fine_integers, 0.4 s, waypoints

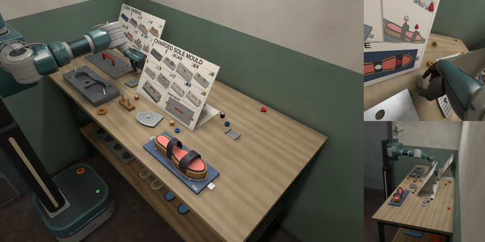R 626 -11 27, 0 -1 -100, 60 -80 1, 16, tips 15 25 124, 16 68 126, 6 43 74, -10 40 66, -22 39 60. Base. Camera -81 -1089 772, 52 53 -68, 71 -70 -1
62641,-1141,2687,29693,9979,12,1575,1523,2506,12421,1568,6839,12566,629,4323,7407,-976,4040,6629,-2157,3902,5973,0,0,0

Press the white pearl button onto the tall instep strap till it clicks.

62674,-1161,1548,29699,9986,19,1776,1523,2336,12456,1551,6927,12588,623,4336,7454,-980,4045,6668,-2139,3907,6011,-4,-13,2
